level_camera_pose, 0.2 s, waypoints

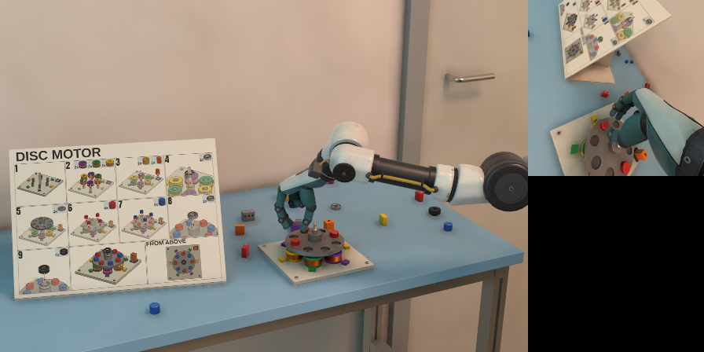R 62 688 1557, -2 100 2, -85 -3 52, 21, tips 15 29 124, 24 65 125, 7 65 125, -10 40 66, -21 39 59. Base. Camera 781, 0 35 94, 100 1 0
R516672639498600502415497552021t500500500i500500500m500500500r500500500l500500500 B500500500

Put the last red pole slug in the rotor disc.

R516668639498600502415497552021
